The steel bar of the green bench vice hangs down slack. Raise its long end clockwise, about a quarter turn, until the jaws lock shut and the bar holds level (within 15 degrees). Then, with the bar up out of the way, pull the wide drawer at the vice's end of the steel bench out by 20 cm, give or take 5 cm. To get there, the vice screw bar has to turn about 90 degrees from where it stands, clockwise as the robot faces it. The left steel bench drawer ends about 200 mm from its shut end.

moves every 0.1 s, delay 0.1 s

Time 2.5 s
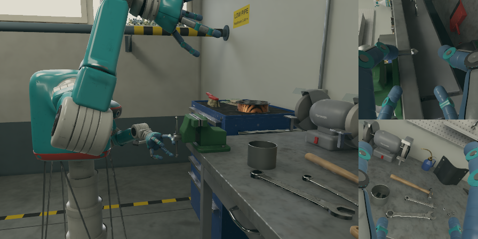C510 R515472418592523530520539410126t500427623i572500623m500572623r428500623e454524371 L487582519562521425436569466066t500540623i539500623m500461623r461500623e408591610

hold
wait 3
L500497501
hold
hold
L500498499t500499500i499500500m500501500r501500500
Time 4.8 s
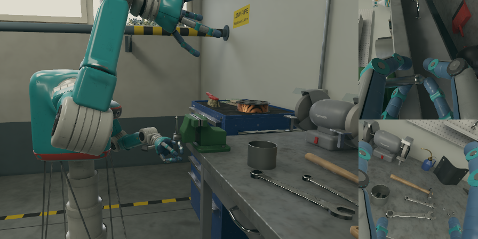C510 R515472418592523530520539410126t500427623i572500623m500572623r428500623e454524371 L499583505562521425436569466023t500518623i519500623m500481623r481500623e419592596

Lt500495500i494500500m500506500r506500500
Lt500495500i494500500m500506500r506500500
Lt500495500i494500500m500506500r506500500
Lt500495499i494500499m500506499r506500499
Lt500495499i493500499m500507499r507500499
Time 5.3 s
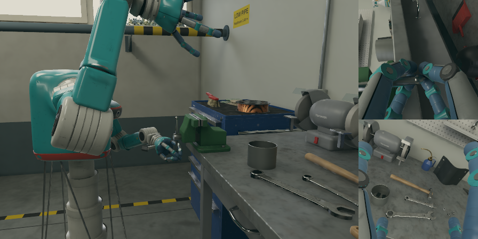C510 R515472418592523530520539410126t500427623i572500623m500572623r428500623e454524371 L499583505562521425436569466006t500509623i510500624m500490624r490500624e419592596

L499498501501500500500t500495500i494500500m500506500r506500500
L499498504504500500500t500495500i494500499m500506499r506500499
L499497508508500499500t500496497i492500495m500508495r508500495
L498496512512500498500t500491493i485500490m500514490r515500490
L497495515515500498500t500486490i479500485m500520485r520500485
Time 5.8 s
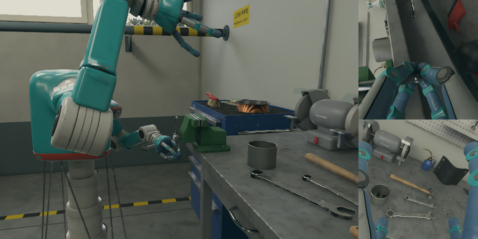C510 R515472418592523530520539410126t500427623i572500623m500572623r428500623e454524371 L498583507562527427436572472000t500507624i507500624m500493624r493500624e420592598

L496492517517500498500r520500486
L496491518518501498500m500519487r520500486
L497490517519502498500t500491494i488500492m500514491r516500490e520487512
L497488515519503498500i487500492m500515491r517500490e523485510
L497486514518504499500t500491495i489500493m500513492r515500491e526482509
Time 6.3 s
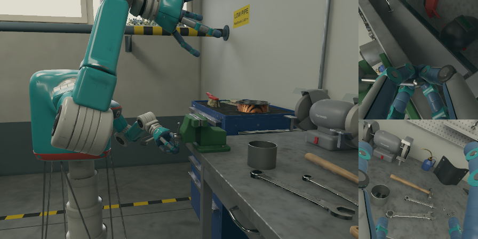C510 R515472418592523530520539410126t500427623i572500623m500572623r428500623e454524371 L497580516562547438439580499000t500506623i504500622m500494623r493500623e428587604

L498485512518504499500t500489494i486500491m500516490r517500490
L498484511518504499500t500488493i484500489m500518488r519500488
L498483509518505500500t500486492i482500488m500520487r520500487
L499482507518506501500r520500486
L500482506517506501500
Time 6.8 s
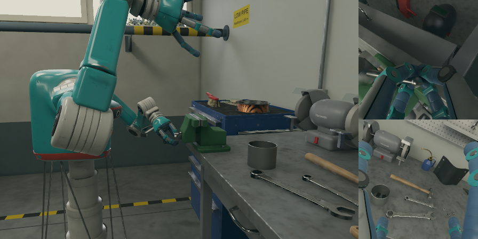C510 R515472418592523530520539410126t500427623i572500623m500572623r428500623e454524371 L496573522558565452442575531000t500507623i505500622m500494623r494500623e443575607

L500482504517505501500e534464498
L500483503516504502500t500486491e534459498
L500486502514503503500e529460497
L500490501511501503500e522466496
L500492500508500502500i481500487e515474496
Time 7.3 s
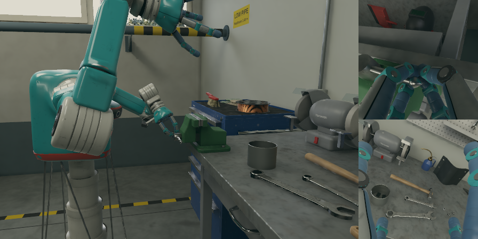C510 R515472418592523530520539410126t500427623i572500623m500572623r428500623e454524371 L496566524553579469443560556000t500506623i505500623m500494623r494500623e461556606

L500493500505500501500i481500487e510482497
R499498500 L500493499e505491499
hold
hold
hold
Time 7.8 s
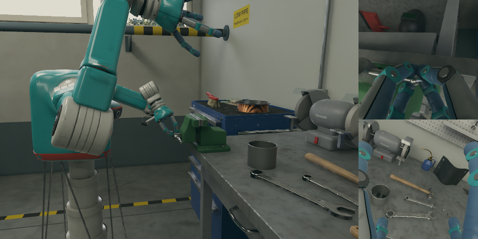C510 R515472418592523530520539410126t500427623i572500623m500572623r428500623e454524371 L495566524551582474442555560000t500506623i506500623m500494623r494500623e465548605

R499507499t500507500i494500500m500494500r506500500 L500495500497500499500t500488493i482500488m500518488r518500488
R500517499501500501500t500512500i488500500m500488500r512500500 L500495500495500498500t500498496i494500494m500507494r506500494
R501527499502500502500t500511500i489500500m500489500r511500500 Lt500512500i510500499m500490499r490500499
R501536499502500503500t500509499i490500499m500490499r510500499 L498493501t500505500i504500500m500496500r496500500
R501543497503500503500t500506500i490500500m500490500r510500500 L494487502t500510501i511500500m500488501r489500501
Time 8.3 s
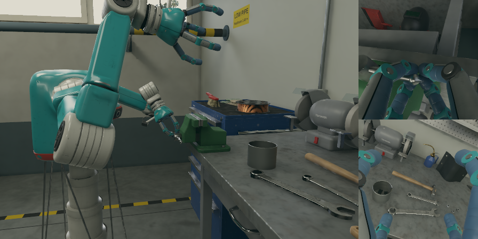C510 R516482418592524531519541411108t500439623i561500624m500561624r439500624e454531372 L496565525553580471443558558008t500512622i512500623m500491622r490500622e464549606

R500547496504500503500t500505500i489500500m500489500r511500500 L491482504t500513500i516500499m500484501r484500501e505485505
R500548496504500504500t500505500i488500500m500488500r512500500 L488472506499499499500t500512500i514500497e508473508
R501549497504500505500t500506500i489500500m500489500r511500500 L485465508498499498500i510500499e507474506
R501549497504500505500t500508500i490500500m500490500r510500500 L485459507498500497500i502500500e507469507
R500548497504501505500t500508500i495500500m500495500r505500500 L488457506498500497500t500505500i502500501m500495500r495500500e507462507
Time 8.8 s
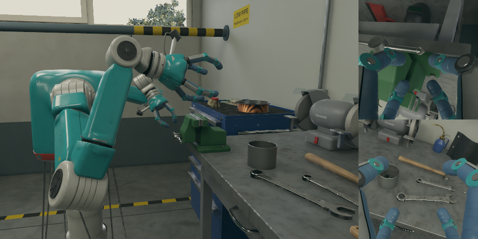C510 R517509416590529533516548414082t500449623i545500623m500545623r455500623e447557378 L490552527555578470444561556038t500526623i529500622m500475623r474500623e467540609

R500548496505501505500t500509500i496500500m500496500r504500500 L491460505498500497500t500513500i509500501m500487500r487500500e505463506
R501549496505500505500t500501500i499500500m500499500r501500500 L494467503499500498500t500505500i503500500m500495500r495500500e503463507
R501548497505500505500t500505500i488500498m500488498r512500498 L496476502499500498500t500509500i509500500m500490500r490500500e501471504
R501549497505500506500t500503500i499500500m500499500r501500500 L497483501t500514500i515500500m500485500r485500500e501487501
R501549497505500506500t500507499i493500499m500493499r507500499 L498491500t500522500i522500500m500477500r477500500e501496499
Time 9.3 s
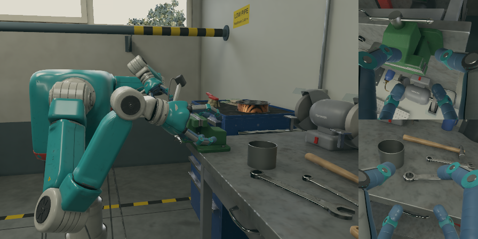C510 R518537414587534535510558419065t500458623i536500623m500536623r464500623e433577391 L486534529559574468448565555060t500537623i537500623m500464623r464500623e469521612

R502548497505500505500t500502500i505500501m500505501r495500501 L500496500t500523500i526500500m500474500r474500500
R503548497504500505500i504500500m500504500r496500500 L500498500t500524501i526500500m500474500r474500500
R503548498504500505500 Lt500515500m500482499
R504549498504501505500e484513524 Li509500499r491500499
R505548498504501504500 Lt500503499
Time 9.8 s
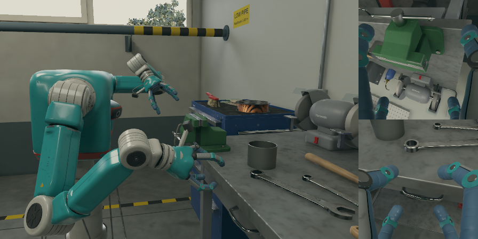C510 R519565412584539538504565424065t500461623i539500623m500539623r461500623e419587403 L486533529558574468448565555126t500570624i572500623m500429623r428500623e470520612

R506546500504500504500
R506544500503500504500
R506538501502500503500
R506530502502500502500e501505512
R505521501e503505510
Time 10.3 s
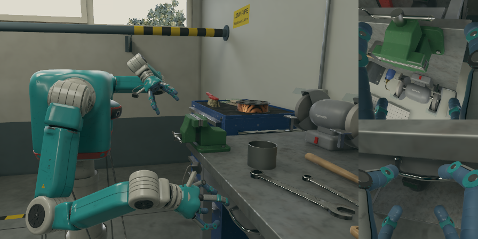C510 R523589412581542540500570428066t500461623i540500623m500540623r460500623e415592412 L486533529558574468448565555126t500573623i573500623m500428623r428500623e470520612

R504513501501500501500
R502505501
hold
hold
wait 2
R499497499
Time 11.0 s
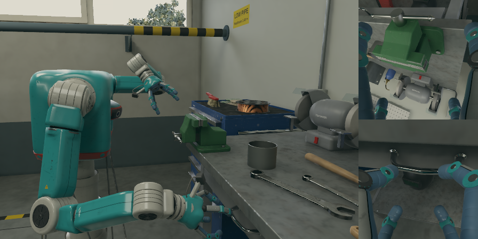C510 R524595413581542541499571429066t500461623i540500623m500540623r460500623e416593415 L486533529558574468448565555126t500573623i573500623m500428623r427500623e470520612

R499496499
hold
hold
R504500502t500503500i498500500m500498500r502500500
R508503504t500511500i489500500m500489500r511500500
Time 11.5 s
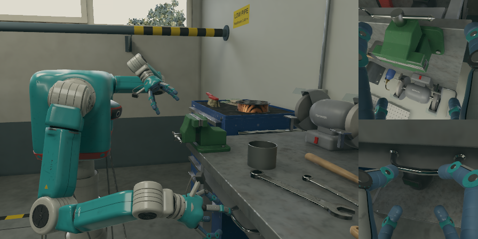C510 R524594413581542541499571429065t500461623i540500623m500540623r460500623e416593415 L486533529558574468448565555126t500573623i573500623m500428623r427500623e470520612

R513506506t500512500i488500500m500488500r512500500
R517508507t500502500i497500500m500497500r503500500
R519509509t500508497i490500497m500490497r510500497
R519510509t500503500i497500500m500497500r503500500
R517508508t500507498i492500498m500492498r508500498
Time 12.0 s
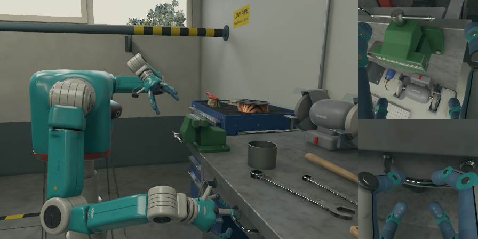C510 R533599417581542541499571430041t500473622i528500622m500528622r472500622e422594416 L486533529558574468448565555126t500573623i573500623m500428623r427500623e470520612

R514506507t500511496i484500494m500484494r516500494
R510504505t500503501i497500501m500497501r503500501
R507502504i500500503m500500503r500500503
R503501502t500493503i502500504m500502504r498500504e504501506
R501499501i498500501m500498501r502500501e502501505
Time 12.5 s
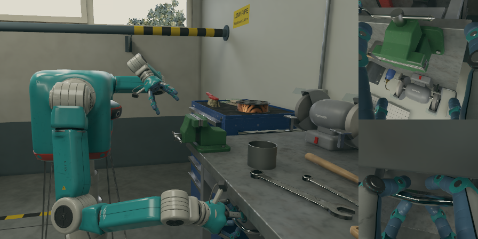C510 R540602420581542541499571429030t500478623i521500623m500521623r479500623e428594418 L486533529558574468448565555126t500573623i573500623m500428623r427500623e470520612

Ri495500500m500495500r505500500
R500498500i495500500m500495500r505500500
Ri495500500m500495500r505500500
R500498500i495500500m500495500r505500500
Ri495500500m500495500r505500500
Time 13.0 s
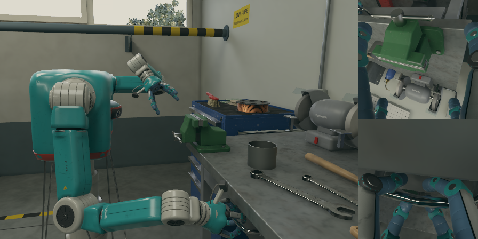C510 R540603420581542541499571430028t500474624i515500623m500515623r485500623e429594419 L486533529558574468448565555126t500573623i573500623m500428623r427500623e470520612

Ri495500500m500495500r505500500
Ri494500500m500494500r506500500
Ri494500500m500494500r506500500
Ri494500500m500494500r506500500
Rt500502499i495500499m500495499r505500499
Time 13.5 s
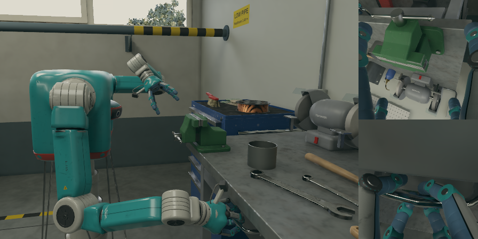C510 R540603420581542541499571430021t500474624i508500624m500509624r492500624e429594419 L486533529558574468448565555126t500573623i573500623m500428623r427500623e470520612

R496498499t500512496i485500491m500485491r515500491
R490498498t500505500i495500499m500495499r505500499
R483499496t500503501i498500500m500495499
R475499494t500501500i490500495m500491495r507500496
R466500491t500511494i473500481m500479485r520500485
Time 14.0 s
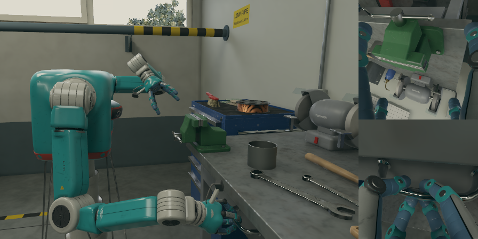C510 R536602419581542541499571430016t500478624i514500628m500507625r493500625e426594419 L487533530558574468447565555126t500573623i573500623m500428623r427500623e470520612

R458502489t500519489i458500466m500470474r530500474e463500502
R452502487t500522488m500468473r531500473
R453501487t500520489i461500470
R456501488i463500471m500470474
R457501489i463500472e461493507
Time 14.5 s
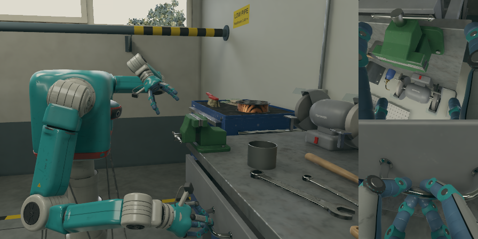C510 R515602415581542542499571430011t500480621i512500626m500505623r494500623e408593419 L486533530558574468448565555126t500573623i573500623m500428623r427500623e470520612

R459501489
R462501490i464500473
R467501491i469500476
R472500493t500509495i470500474m500470475r531500474
R480499495i469500474
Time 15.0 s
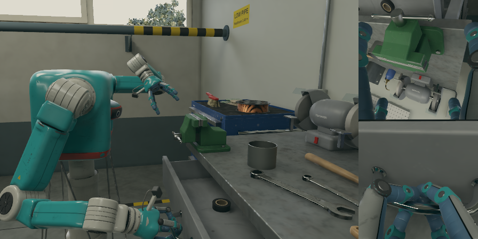C510 R496602411581542541499571429000t500493615i505500623m500505623r495500623e390589422 L486533529558574468448565555126t500573623i573500623m500428623r427500623e470520612

R486498497t500503499i471500478m500471478r529500478
R491498498t500491507i498500500m500497500r502500500
R495499499t500493507
Rt500495505
Rt500503499i486500493m500485492r514500493
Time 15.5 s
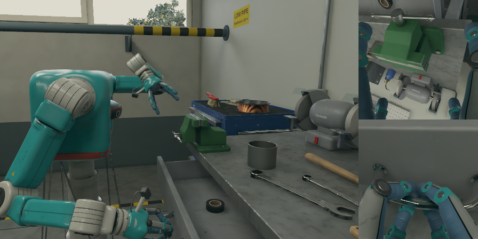C510 R491602410581542541499571429008t500486622i506500625m500508625r494500624e385587423 L486533529559574468448565555126t500573623i573500623m500428623r427500623e470520612

Rt500513492i475500482m500473481r525500482
Rt500503501i497500499m500495498r503500499
Rt500501500i491500495m500489494r508500495
R499499500t500507496i480500487m500478486r520500487
Rt500515489i470500475m500467474r530500476
Rt500517488i467500472m500465470r532500472
Ri466500473m500464471r533500473
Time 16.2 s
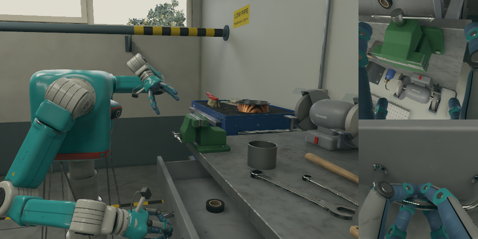C510 R491602410581542541499571429002t500491621i504500624m500507625r496500624e385587423 L486533529558574468448565555126t500573623i573500623m500428623r427500623e470520612

hold
R499500499t500510493i475500483m500473482r525500483
Rt500503498i492500495m500491495r508500495
R499500499t500499500i501500499m500501499r499500499
Rt500498500i502500499m500502499r498500499
R497498499t500497500i503500499m500502499r497500499
R492494496t500496500i504500499m500503499r496500500
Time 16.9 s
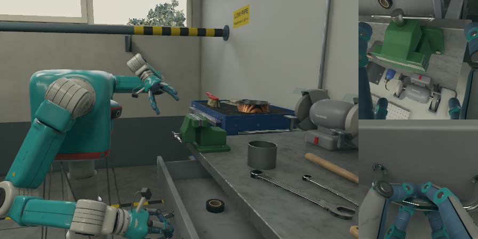C510 R491603410581542541499571429006t500490621i506500624m500510626r494500624e385587423 L486533529558574468448565555126t500573623i573500623m500428623r427500623e470520612

R486489493499500501500t500484501i517500499m500514498r484500499
R479482490497500505500t500475501i524500500m500521499r476500500e486490492
R475473487496500508500t500488501i508500499m500505499r491500498
R478468488495500511500t500493500i508500499m500507499r491500499
R482467490494500512500t500492501i511500500m500511500r489500500
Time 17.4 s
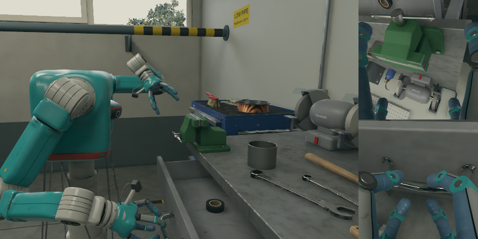C510 R483596406578550539494568427043t500468623i524500624m500524624r476500623e379582419 L486533529559574468448565555126t500573623i573500623m500428623r427500623e470520612

R486469493494500511500t500483500i520500500m500520499r481500500
R490473495495500509500t500477500i525500500m500525500r476500500
R494479497497500506500t500476500i527500500m500527500r473500500
R497485498499500503500t500476500i528500500m500528500r472500500
R498492499i524500499m500524499r477500500
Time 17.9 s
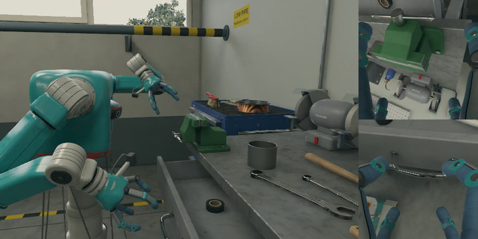C510 R476582402567567533482558421091t500444623i549500624m500549624r451500624e375572404 L486533529559574468448565555126t500573623i573500623m500428623r427500623e470520612

Rr485500499
Rt500496499r494500499
Rt500498500
Rt500499500
Rt500501500
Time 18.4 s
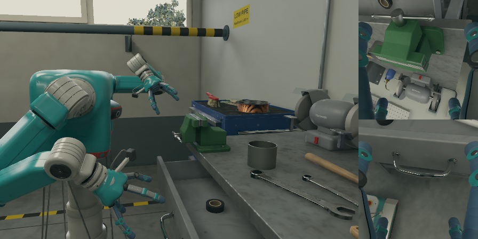C510 R475580402566567533481558421126t500427623i573500623m500573623r428500623e375571403 L486533529558574468448565555126t500573623i573500623m500428623r427500623e470520612

Rt500501500
hold
hold
hold
hold
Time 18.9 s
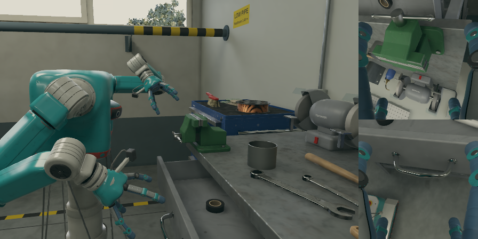C510 R475580402566567533481558421126t500427623i573500623m500573623r428500623e375571403 L486533529558574468448565555126t500573623i573500623m500428623r427500623e470520612

hold
hold
hold
hold
hold
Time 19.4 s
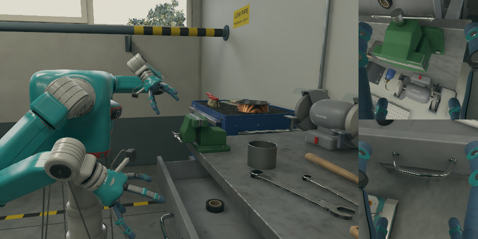C510 R475580402566567533481558421126t500427623i573500623m500573623r428500623e375571403 L486533529558574468448565555126t500573623i573500623m500428623r427500623e470520612

done
